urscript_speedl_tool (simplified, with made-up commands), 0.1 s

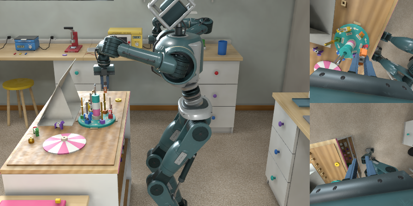R 17 607 2323, 0 100 0, 100 0 3, 24. L -270 681 1911, 0 100 0, 100 0 10, 15. Base. Camera 887, 0 38 93, 100 0 0

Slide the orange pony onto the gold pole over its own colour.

right: speedl(in_tool([0.000, 0.000, 0.000, 0.00, 0.00, 0.00]), a=5)
right: rq_move(200)
left: speedl(in_tool([0.043, 0.001, 0.003, 0.00, 0.00, -0.70]), a=5)
left: rq_move(239)
set_base([0.000, 0.000, 0.00])
